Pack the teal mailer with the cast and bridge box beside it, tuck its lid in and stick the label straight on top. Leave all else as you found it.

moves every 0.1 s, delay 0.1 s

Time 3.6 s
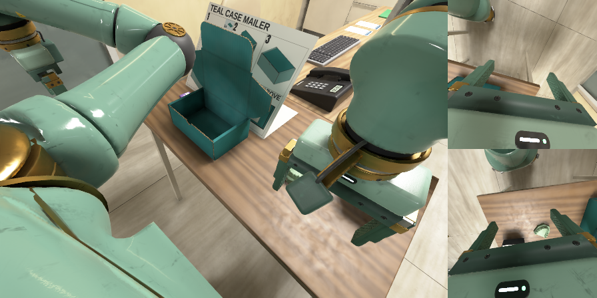C550 R533571279500600500425500566110e595516242 L407572345500600501425500566110e475542342 E541550

hold
B500501500
B499505499
L499500500 B498510499
B497515498
R499499500 L499500500 B496520497
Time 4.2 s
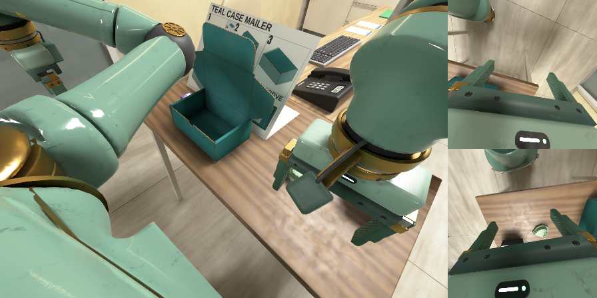C550 R533571279500600500425500566110e595516242 L407572345500600501425500566110e475542342 E541550

R499499499 B495525497
B494529497
B493533496
B493537495
B492541495
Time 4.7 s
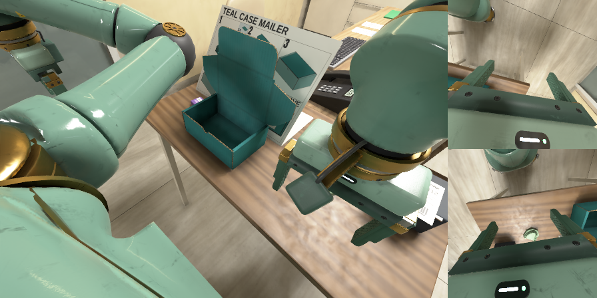C550 R532571279500600500425500566110e596516241 L407572345500600501425500566110e476542341 E541550

B491544495
B491546494
B491548494
B490550494
B490552494
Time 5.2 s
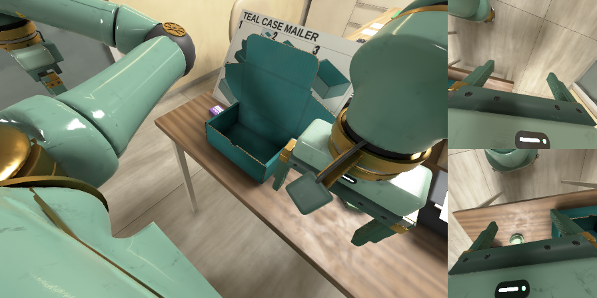C550 R532571279500600500425500566110e597516241 L407572345500600500425500566110e477542341 E541550

B490552493
B490552493
B489552494
B490551494
B490549494
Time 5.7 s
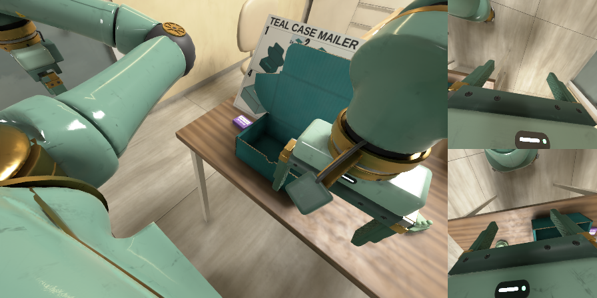C550 R532571279500600500425500566110e597516241 L407572345500600500425500566110e477542341 E541550

B491547494
B491545494
B491542495
B492539495
B493535496
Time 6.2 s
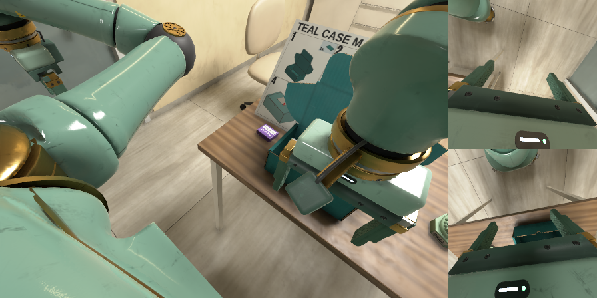C550 R533571279500600500425500566110e597516241 L407572345500600500425500566110e477542341 E541550

B494531496
B495527497
B496522497
B496517498
B497512499
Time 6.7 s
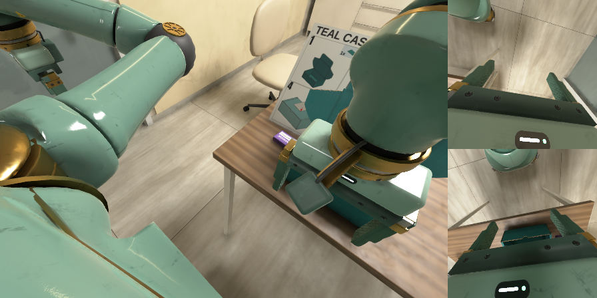C550 R533571279500600500425500566110e596516241 L407572345500600500425500566110e476542342 E541550

B499508499
hold
hold
hold
hold
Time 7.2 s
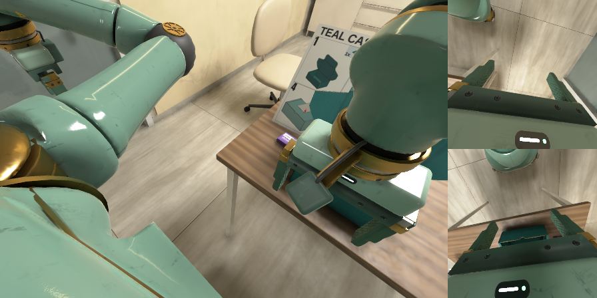C550 R532571279500600500425500566110e595516242 L407572345500600500425500566110e475542342 E541550

hold
hold
hold
hold
E489500
E463499
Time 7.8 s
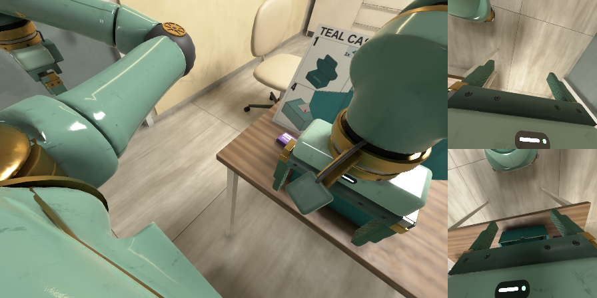C550 R532571279500600500425500566110e595516242 L407572345500600500425500566110e475542342 E541550

E429497
E397496
E376495
E370495
E381495
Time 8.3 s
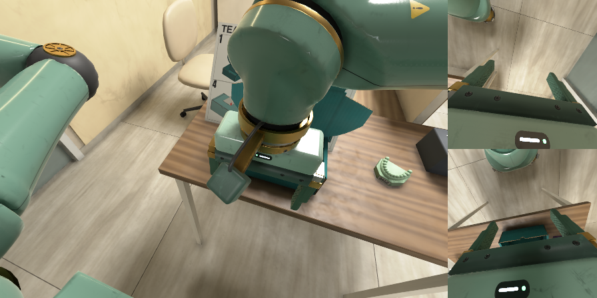C549 R508571288500600500403500526110e580516282 L366572292500600501403500526110e428543319 E515549

E407496
E443498
hold
hold
hold
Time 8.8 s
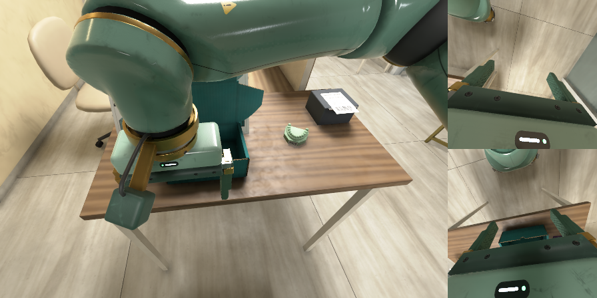C548 R485572286500600500401500487110e554516309 L353572236500600500401500487110e399543285 E493548

hold
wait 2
R514505502487515495490 L481478508489503510466e508509504
R527511505473531491500 L464457518478507520500e512522505
R532513506468535489500 L465450531475509523500
R530511503468533488500 L473454539475510522500
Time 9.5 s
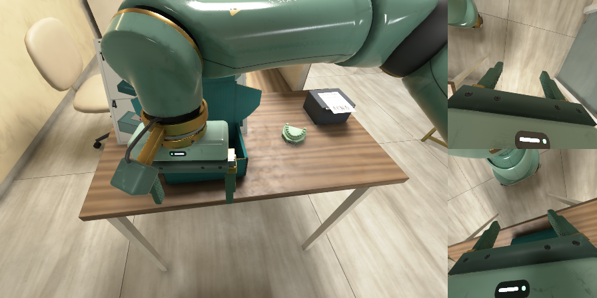C548 R490574288505598480400506508100e559523312 L345564238486598485402484492076e401547286 E492548

R526508499469530488500 L482460543476511521500
R525507500470529487500 L491467549477512520500
R525505502468529486500 L498472559475513521500
R525504504465530486500 L503476567472514522500
R525502506465529486500 L509484568472515521500
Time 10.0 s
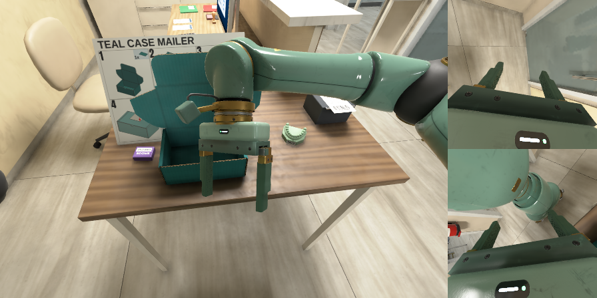C548 R503578288499573432420541545100e576542311 L337544259450574455414454522076e407565284 E492548

R523501507467528487500 L515492564473515521500
R521500508469526488500 L519498558473514520500
R521500511469524489500 L522502554474514520500
R522499516467526488500 L524505549475514520500
R522499521465529487500 L526508546475513520500
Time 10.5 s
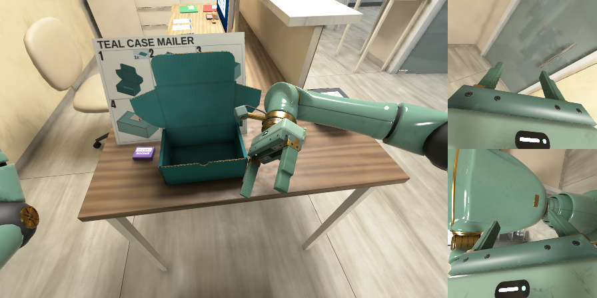C548 R516579293463519409463587533100e596558302 L345539296416516449448451570076e410581277 E492548

R521499525466530487500 L528509545474513522500e491521477
R519498529468529488500 L530510546473515524500
R516497532470528490500e528497475 L534509545471516527500
R514496535471527491500 L538508545470517529500
R513494540471528491500 L538507541472516529500
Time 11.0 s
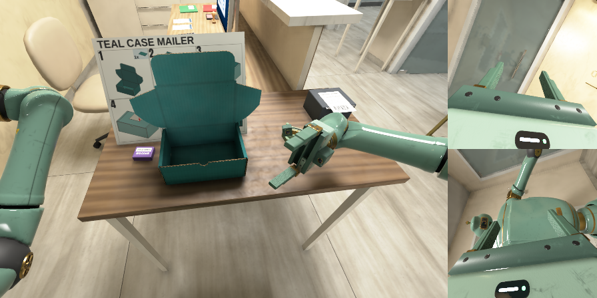C548 R527578308420484442491598485100e614563287 L361544321412459478486479597076e406592265 E492548

R511492546470529491500 L536506537475515527500
R510491551469530492500 L538505536475515528500
R509491553468529494500 L542506536473516531500
R509492550469528496500 L546507535471516533500
R510494548470526497500 L547508534471516534500
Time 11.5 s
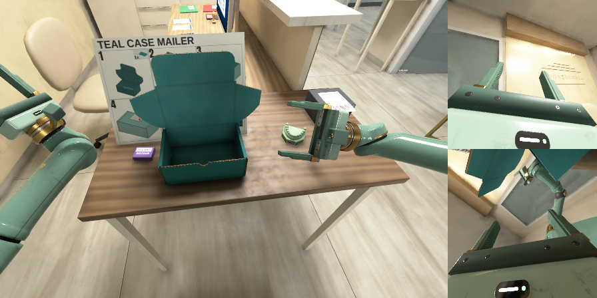C548 R533575334402481502484577438100e624558277 L381547342447421530511529595076e395592255 E492548

R512496548468526499500 L544510529473514533500
R513498548466527500500 L538512523474512532500
R512501542467526501500 L535514519474512533500
R512505534468525501500 L532517515473511533500
R512509528467525501500 L528520510473510533500
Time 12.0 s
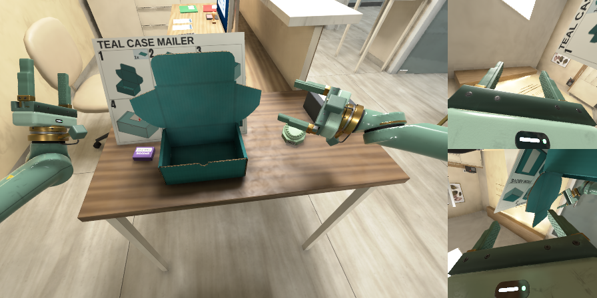C548 R540574360416501554449531420100e627553274 L403553357505433574499575567076e379579247 E492548

R512513523465525501500 L525521504473509533500
R511516516464525500500 L520522498473508533500
R511518510465524498500 L517523493472508533500
R510519503467523497500 L514522489474506530500
R510518498469522496500 L510521485476505528500
